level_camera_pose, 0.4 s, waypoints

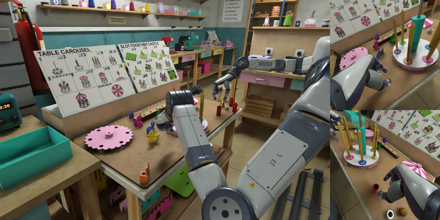R 308 366 1038, -6 93 -37, -99 0 15, 21, tips 15 21 124, 15 72 126, 6 43 74, -10 40 66, -22 39 59. L 39 384 690, 28 93 25, 66 0 -75, 11, tips 15 -28 125, 15 -65 126, 6 -43 74, -10 -40 66, -22 -39 59. Base. Camera 471, 0 39 92, 100 0 0
R577592510494593463401500515021t500500500i500500500m500500500r500500500l500500500 L510596423528593525566500425011t500500500i500500500m500500500r500500500l500500500 B500500500

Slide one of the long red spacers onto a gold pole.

R576600505494593463401500515026t500497500i500503500
